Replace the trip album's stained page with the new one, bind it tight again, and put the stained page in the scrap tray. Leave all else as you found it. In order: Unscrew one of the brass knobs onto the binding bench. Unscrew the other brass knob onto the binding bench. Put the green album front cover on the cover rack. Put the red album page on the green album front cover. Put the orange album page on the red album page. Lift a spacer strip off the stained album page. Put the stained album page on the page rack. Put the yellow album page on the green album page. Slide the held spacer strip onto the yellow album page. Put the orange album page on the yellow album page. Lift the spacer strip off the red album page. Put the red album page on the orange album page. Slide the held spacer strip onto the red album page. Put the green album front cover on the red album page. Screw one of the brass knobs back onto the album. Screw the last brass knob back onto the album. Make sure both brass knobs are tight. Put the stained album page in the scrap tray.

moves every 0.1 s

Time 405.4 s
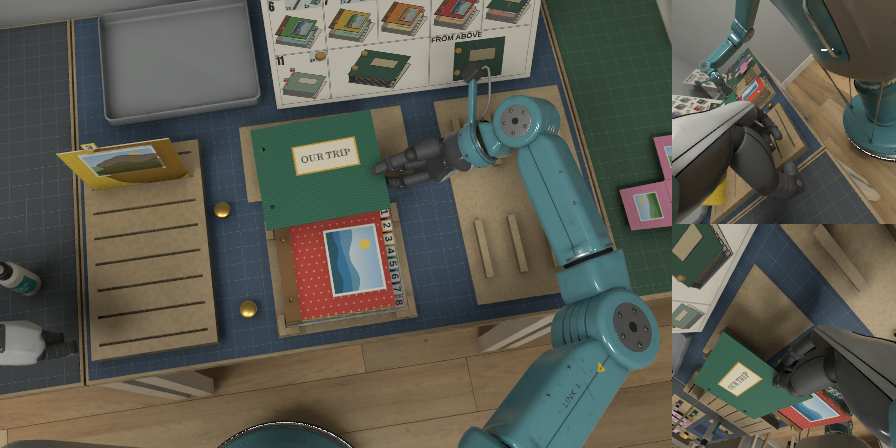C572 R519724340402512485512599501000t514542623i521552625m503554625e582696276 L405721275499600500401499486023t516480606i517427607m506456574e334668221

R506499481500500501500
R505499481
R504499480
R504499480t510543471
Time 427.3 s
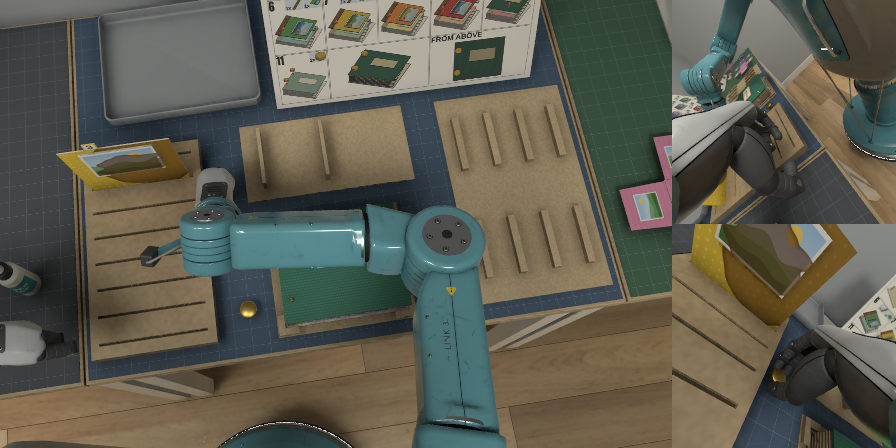C572 R459740331500600500495500600016t515531624i524561625m506562625e534692301 L405721275499600500401499486023t516480606i517427607m506456574e334668221

Rt501518495
Rt501518494m500490496
Rt501519494
Ri498492498
Rt502520494m499489496
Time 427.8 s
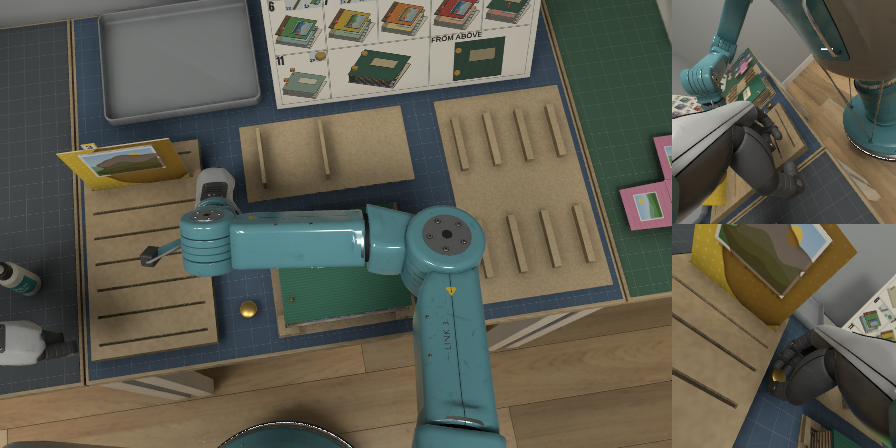C572 R459740331500600500495500600016t515531624i524561625m507562625e534692301 L405721275499600500401499486023t516480606i517427607m506456574e334668221

R500499500t502520493i498491497
R500496500500499500500m499489495
R500492500500498500500
R501487500500497500500
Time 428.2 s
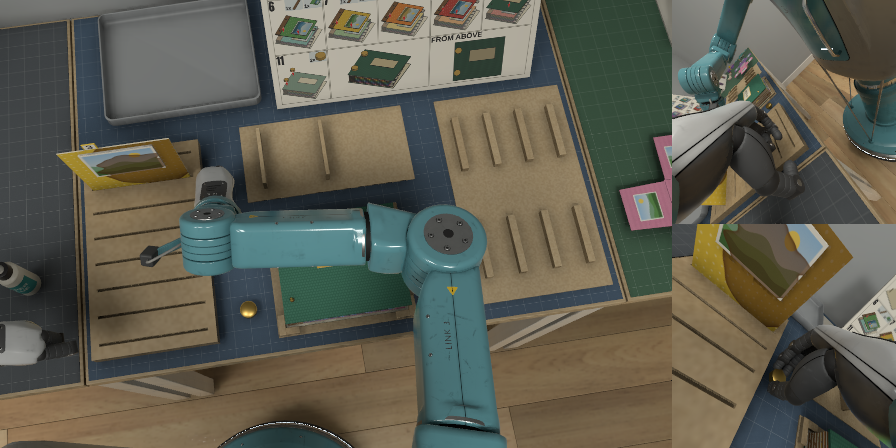C572 R459739331500600501494500600016t516531624i523561625m506562625e534692301 L405721275499600500401499486023t516480606i517427607m506456574e334668221

R502484500499495500500
R504483499499490500500
R505483499500485500500
R507484498500482500500
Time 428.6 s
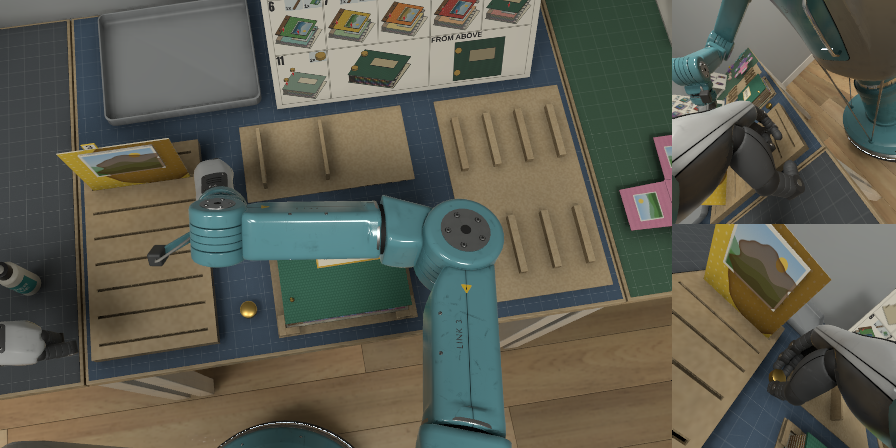C572 R460732331500600500480500598016t516531624i523561625m506562625e539688301 L405721275499600500401499486023t516480606i517427607m506456574e334668221

R508487497500481500500
R509489496500481500500e524490498
R509491495500481500500
R508493496500481500500t501522492m499489495
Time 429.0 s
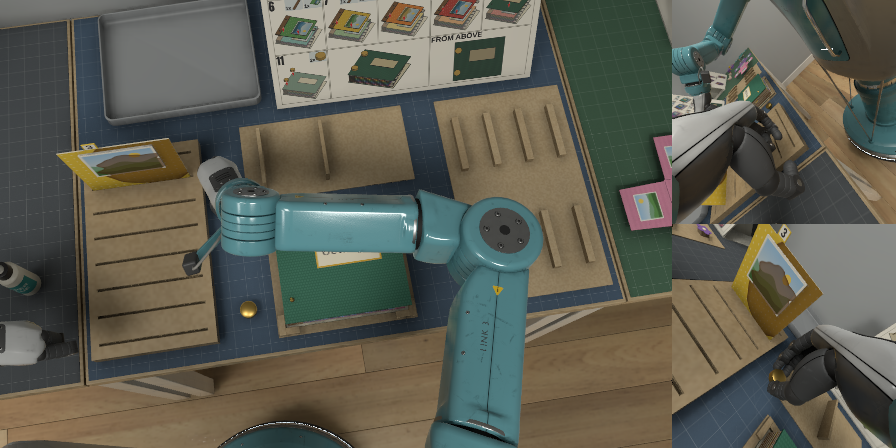C572 R464727329501600501453500588016t516531624i523561625m506562625e548684301 L405721275499600500401499486023t516480606i517427607m506456574e334668221

R507494497500482501500
R507496496499482501500i499490497
R507497495499481500500m500488495
R507498496500481500500
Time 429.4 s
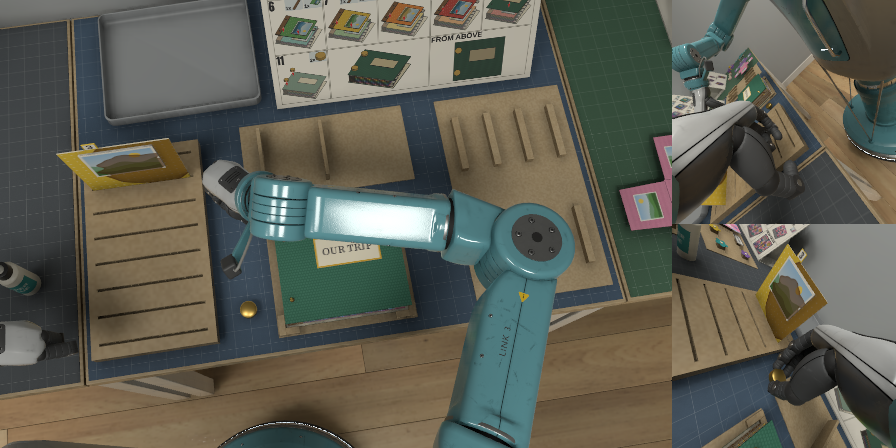C572 R467725327500600500431500572015t515531624i524561625m506562625e556683298 L405721275499600500401499486023t516480606i517427607m506456574e334668221

R507498497500482500500
R508498497500482500500
R508498496500481500500t501523491i498489496m500487494e511494496
R508498496500481500500t501524491
